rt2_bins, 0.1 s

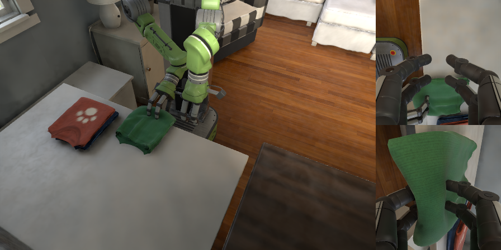R 418 123 771, 86 -1 -50, 50 0 86, 20, tips 18 -20 144, 18 16 143, -18 16 144, -18 -17 144. L 450 312 890, 14 0 -99, 99 0 14, 20, tips 19 18 146, 18 -18 147, -18 -19 147, -18 18 146. Base. Camera 941 540 1490, -57 -29 -76, -45 89 0

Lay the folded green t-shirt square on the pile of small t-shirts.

0 128 128 128 128 128 128 192 128 131 128 128 125 128 128 126 128 128 131 128 128 128 128 128 128 128 213 128 128 128 128 128 128 128 128 128 128 128 128 128 128 128
